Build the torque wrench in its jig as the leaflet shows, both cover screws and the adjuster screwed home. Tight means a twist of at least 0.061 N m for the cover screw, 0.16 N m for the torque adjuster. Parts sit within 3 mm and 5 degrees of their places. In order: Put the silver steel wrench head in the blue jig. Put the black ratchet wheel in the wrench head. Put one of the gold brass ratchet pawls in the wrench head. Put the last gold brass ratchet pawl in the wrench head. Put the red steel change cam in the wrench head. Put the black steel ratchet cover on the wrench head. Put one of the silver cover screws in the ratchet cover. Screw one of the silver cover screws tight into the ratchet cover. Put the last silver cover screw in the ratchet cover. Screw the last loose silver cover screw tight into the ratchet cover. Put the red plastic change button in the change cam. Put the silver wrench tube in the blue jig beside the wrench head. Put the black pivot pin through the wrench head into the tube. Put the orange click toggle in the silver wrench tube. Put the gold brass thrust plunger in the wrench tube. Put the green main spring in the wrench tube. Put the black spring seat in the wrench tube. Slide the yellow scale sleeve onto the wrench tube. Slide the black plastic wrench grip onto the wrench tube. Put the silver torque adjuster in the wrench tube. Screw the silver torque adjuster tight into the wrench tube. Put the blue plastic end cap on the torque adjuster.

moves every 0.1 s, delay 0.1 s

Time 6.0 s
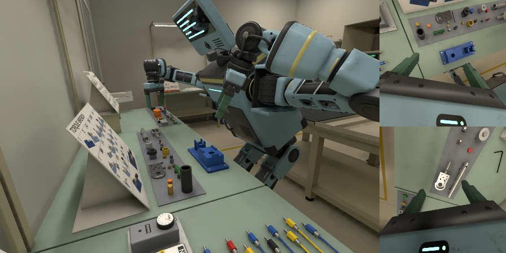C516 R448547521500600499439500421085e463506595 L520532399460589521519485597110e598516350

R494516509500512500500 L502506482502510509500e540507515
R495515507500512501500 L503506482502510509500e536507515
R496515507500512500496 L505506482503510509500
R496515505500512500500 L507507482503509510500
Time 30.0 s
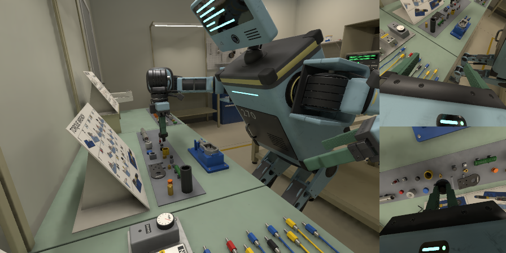C516 R469561441500600500534500406017e469519517 L561544341443558558572500570110e661530340

R529499490
R529499490e499495488
R530498490
R530497490
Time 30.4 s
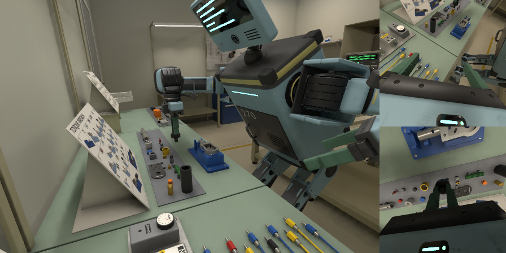C516 R483561437500600500534500406017e469518512 L561544341443558558572500570110e660531340

R529497490
R529499491
R530499490
R531498489
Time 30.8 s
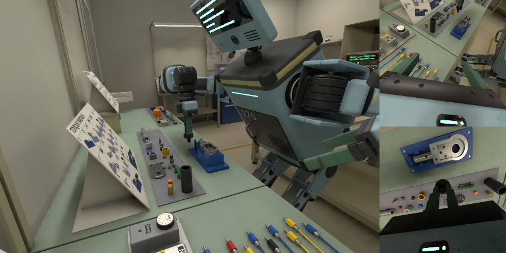C516 R496560433500600500534500406017e469517505 L561544341443558558572500570110e660531340

R532499489
R531500490
R527502492
R522504493
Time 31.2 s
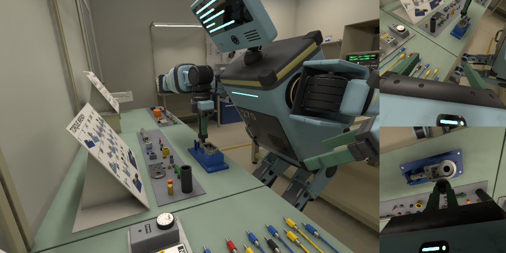C516 R510560429500600500534500406017e471516495 L561544341443558558572500570110e660531340

R512506496
R504507499
R500505500
hold
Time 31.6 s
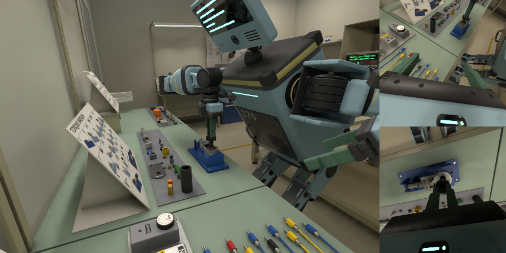C516 R516562427500600500534500406017e472517490 L561544341443558558572500570110e660531340

hold
hold
R500501500
R501502500
R501505500
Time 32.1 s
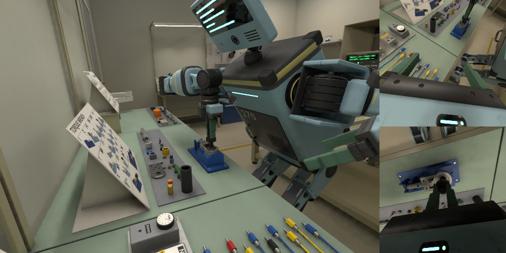C516 R516563427500600500534500406017e472517490 L561544341443558558572500570110e660531340

R501507499
R501508499
R501509500
R500508501
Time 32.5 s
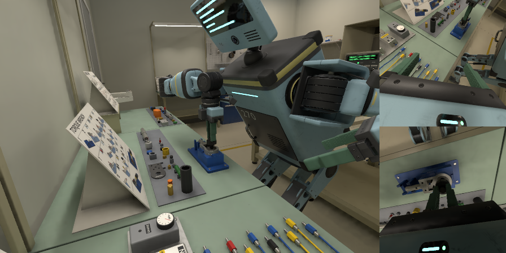C516 R516566427500600500534500406017e472519490 L561544341443558558572500570110e660531340

R499507500
R499505500
R500503500
hold
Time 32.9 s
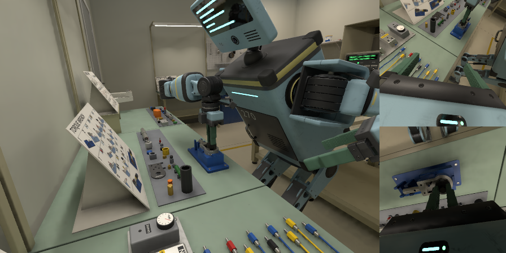C516 R516570427500600500534500406017e472521490 L561544341443558558572500570110e660531340

hold
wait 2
R500500500
R500502500
R500504500
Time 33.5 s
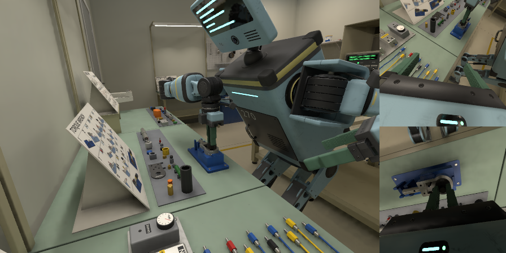C516 R516570427500600500534500406017e472521490 L561544341443558558572500570110e660531340

R500505500
R500504500
R500504500
R500505500e500499500
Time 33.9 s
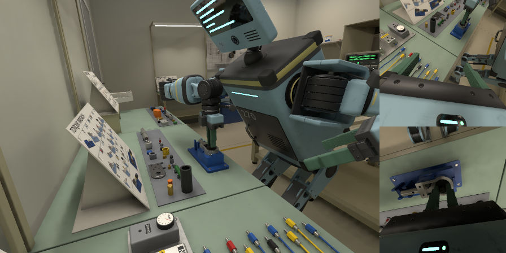C516 R516572427500600500534500406017e472523490 L561544341443558558572500570110e660531340

R500505500
R500504499
R500502500
R500501500
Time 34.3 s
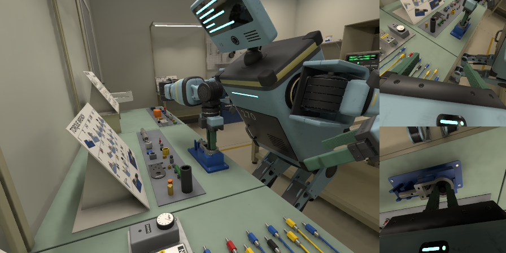C516 R516574427500600500534500406017e472523490 L561544341443558558572500570110e660531340

hold
hold
R500502500500500500514
R500502500500500500508
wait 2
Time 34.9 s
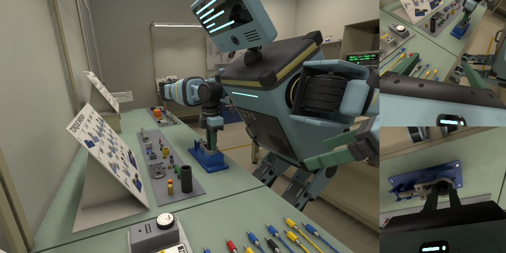C516 R516574427500600500534500406025e472523490 L561544341443558558572500570110e660531340

R500499500
R500495500
R500494500
hold
R500499500
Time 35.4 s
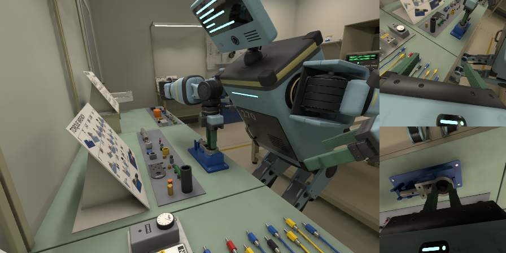C516 R516573427500600500534500406025e472522490 L561544341443558558572500570110e660531340

hold
hold
R500496500
R499491500
R495486501
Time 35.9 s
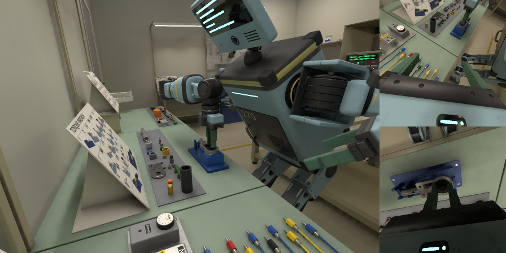C516 R516571427500600500534500406025e472522490 L561544341443558558572500570110e660531340

R490483504500500500503
R481488508
R472496511500500500496
R468501512
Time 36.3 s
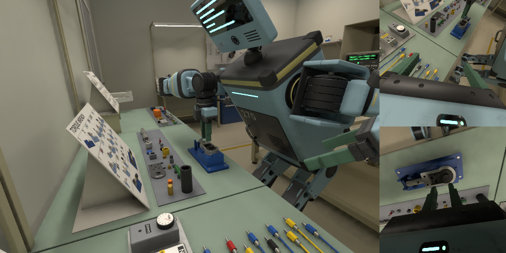C516 R510566429500600500534500406026e471519494 L561544341443558559572500570110e660531340

R467502512
R468502511
R468502511
R468502512
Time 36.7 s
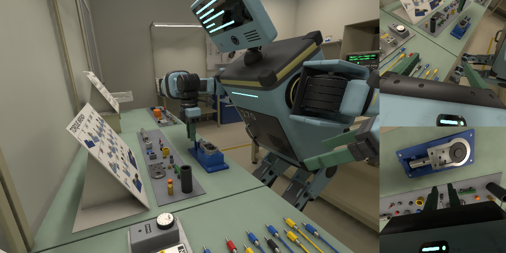C516 R495567434500600500534500406024e469520505 L561544341443558558572500570110e660531340

R468502512500500500503
R469503512e501499518
R469503512
R469505512
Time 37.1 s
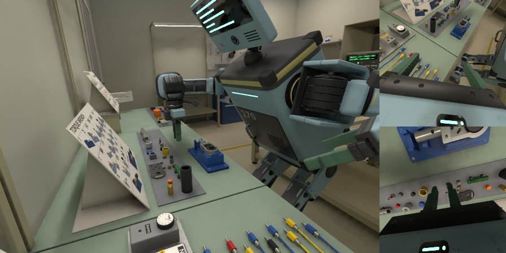C516 R481568439501600500534500406024e469521514 L561544341443558558572500570110e660531340

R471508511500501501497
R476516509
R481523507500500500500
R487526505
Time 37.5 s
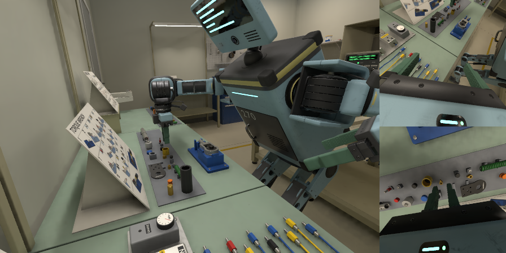C516 R469573443500600500534500406021e470523519 L561544341443558558572500570110e660531340

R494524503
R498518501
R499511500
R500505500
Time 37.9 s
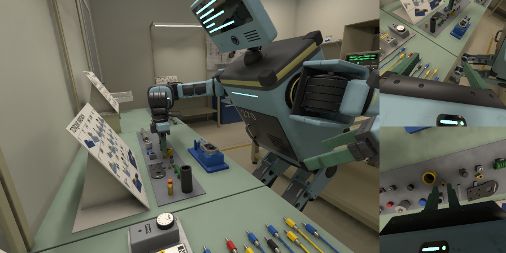C516 R466582444500600500534500406021e470528521 L561544341443558558572500570110e660531340

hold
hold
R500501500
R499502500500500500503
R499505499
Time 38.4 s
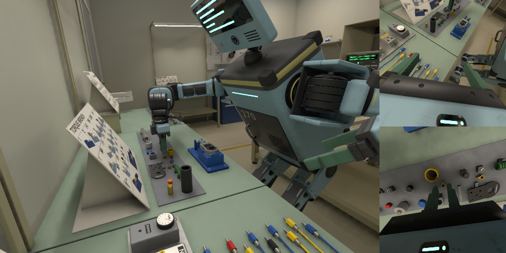C516 R466583444500600500534500406021e470529521 L561544341443558558572500570110e660531340

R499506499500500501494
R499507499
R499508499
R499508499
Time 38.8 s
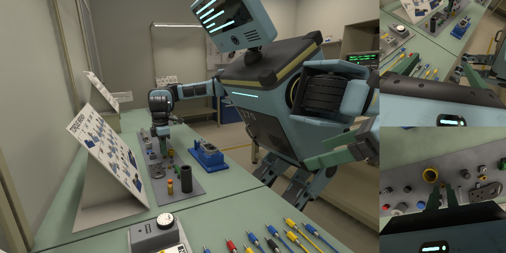C516 R465586443499600500534500406018e470530520 L561544341443558558572500570110e660531340

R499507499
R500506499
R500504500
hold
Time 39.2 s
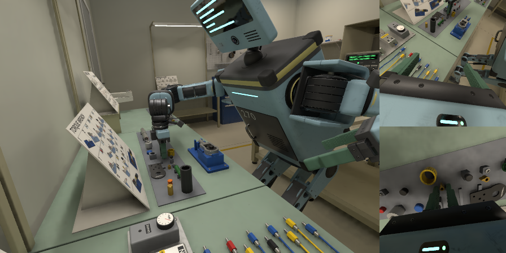C516 R465589443499600500534500406018e470532520 L561544341443558558572500570110e660531340

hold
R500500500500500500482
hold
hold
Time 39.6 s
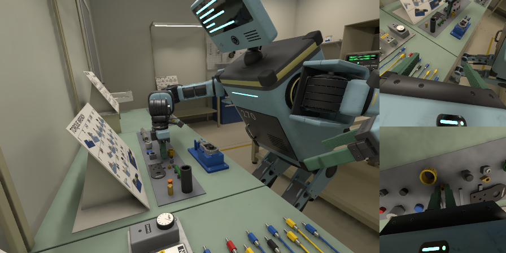C516 R465589443499600500534500406011e470532520 L561544341443558558572500570110e660531340

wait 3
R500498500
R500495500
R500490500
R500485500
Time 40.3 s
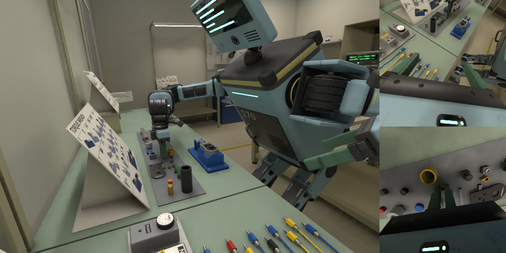C516 R465588443499600500534500406011e470532520 L561544341443558558572500570110e660531340

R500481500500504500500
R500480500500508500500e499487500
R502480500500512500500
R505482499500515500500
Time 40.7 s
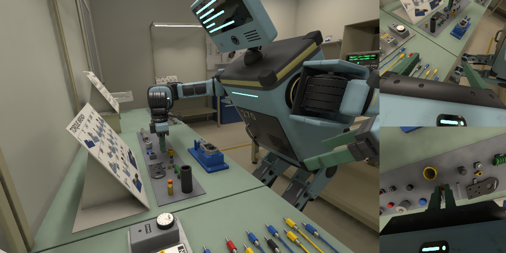C516 R465581443499600500528500404011e470527520 L561544341443558558572500570110e660531340

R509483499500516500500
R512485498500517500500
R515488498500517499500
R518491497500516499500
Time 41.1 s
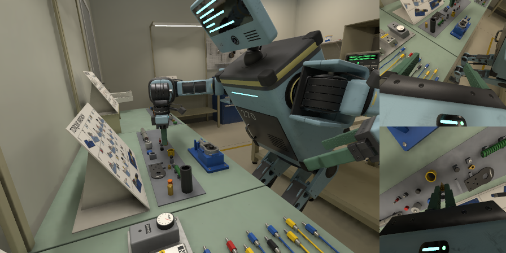C516 R469573442499600500504500400011e470524520 L561544341443558558572500570110e660531340

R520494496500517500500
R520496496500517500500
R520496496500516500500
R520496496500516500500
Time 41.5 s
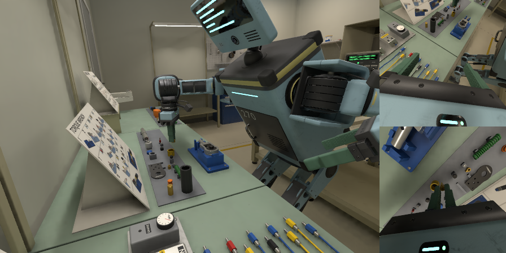C516 R477570441499600500478500403011e469523518 L561544341443558558572500570110e660531340

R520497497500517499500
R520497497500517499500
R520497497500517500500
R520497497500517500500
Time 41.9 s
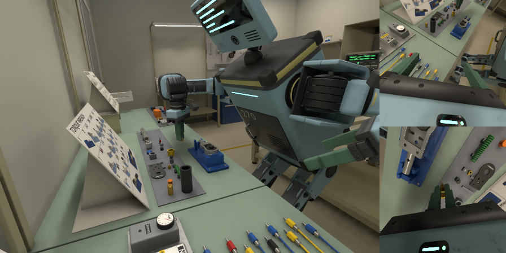C516 R486568440500600500454500411011e469522515 L561544341443558558572500570110e660531340

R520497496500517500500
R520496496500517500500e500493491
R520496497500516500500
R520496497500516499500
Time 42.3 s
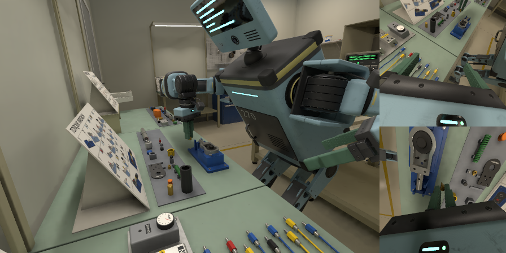C516 R495567439500600500432500427011e469520511 L561544341443558559572500570110e660531340

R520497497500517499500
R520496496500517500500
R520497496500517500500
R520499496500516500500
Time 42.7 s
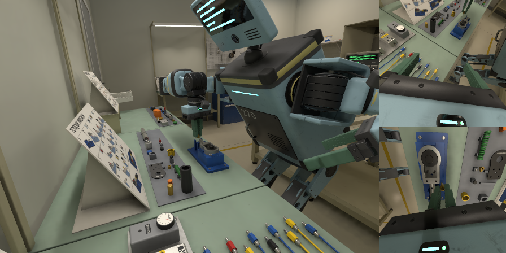C516 R504565438500600500416500446011e469518506 L561544341443558559572500570110e661530340

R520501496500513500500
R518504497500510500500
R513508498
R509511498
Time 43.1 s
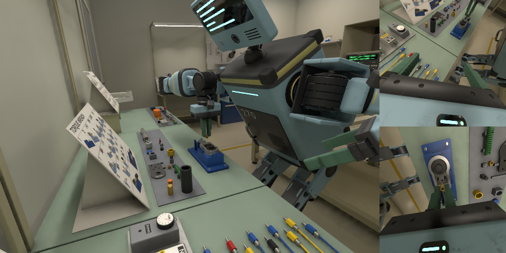C516 R513566437500600500406500465011e470518500 L561544341443558558572500570110e661530340

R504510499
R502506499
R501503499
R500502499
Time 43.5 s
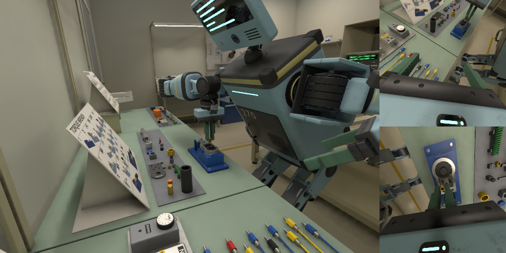C516 R515570436500600500406500466011e470520498 L561544341443558558572500570110e661530340

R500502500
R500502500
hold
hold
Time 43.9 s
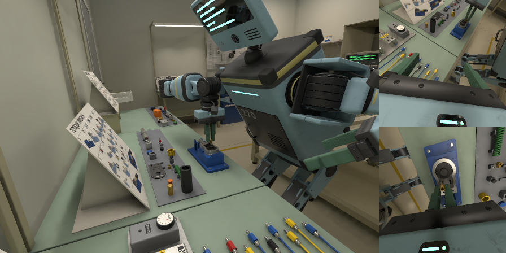C516 R516571436500600500406500465011e470521498 L561544341443558558572500570110e661530340

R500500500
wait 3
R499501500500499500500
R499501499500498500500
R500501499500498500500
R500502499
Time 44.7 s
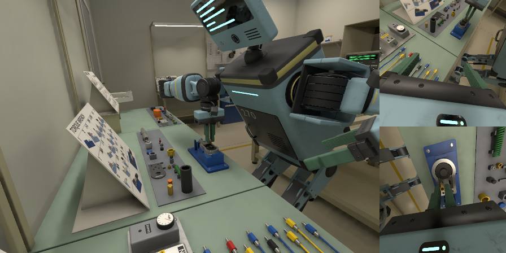C516 R515571436500600500407500464011e470521498 L561544341443558558572500570110e661530340

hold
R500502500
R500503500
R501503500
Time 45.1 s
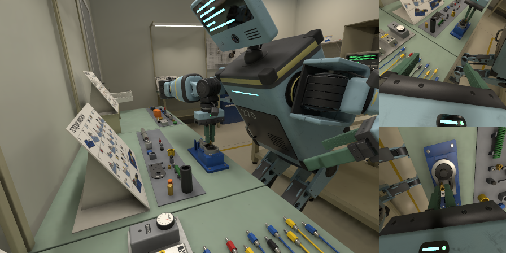C516 R515572436500600500407500463011e470522498 L561544341443558558572500570110e661530340

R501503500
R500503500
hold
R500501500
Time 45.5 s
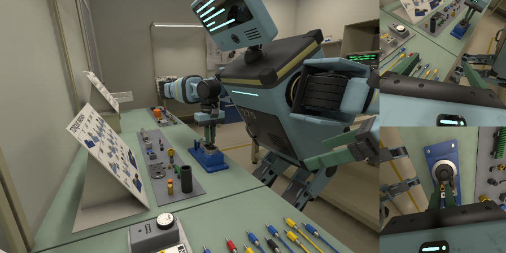C516 R515573436500600500407500463011e470522498 L561544341443558558572500570110e661530340

hold
hold
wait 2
R499501500500500500515
R499501500500500500506
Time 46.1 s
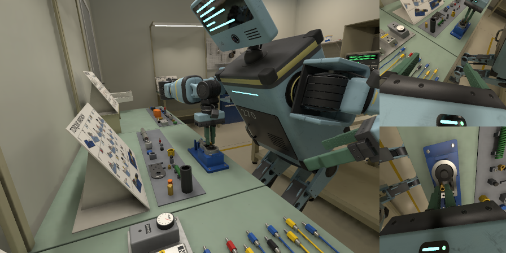C516 R515573436500600500407500463013e470523498 L561544341443558558572500570110e661530340

hold
hold
hold
R500498501
R500496501500500500503
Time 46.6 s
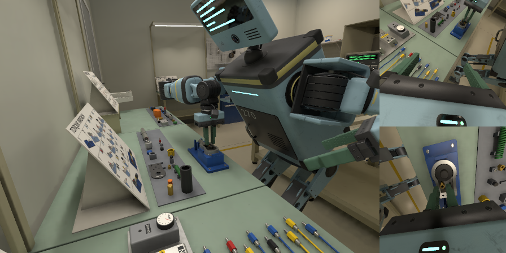C516 R515573435500600500407500463017e470523498 L561544341443558558572500570110e661530340

R500494500e500493499
R500494499
hold
R500499500
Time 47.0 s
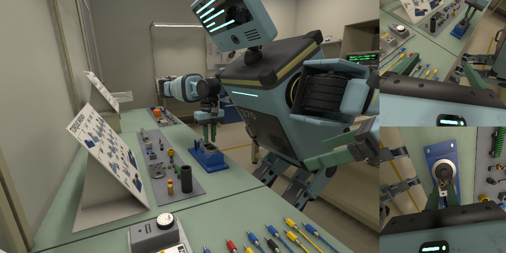C516 R515571436500600500407500463020e470521498 L561544341443558558572500570110e660531340

hold
hold
R500499500500498500500
R500497500500496500500
R499494500500493500500
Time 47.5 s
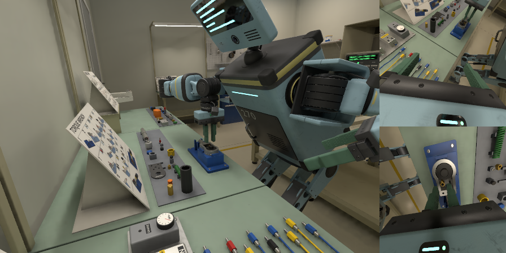C516 R515571436500600500408500462020e470520498 L561544341443558558572500570110e660531340

R498493500500489500500
R494494498500486500500
R491496496500484500500
R489497496500483500500
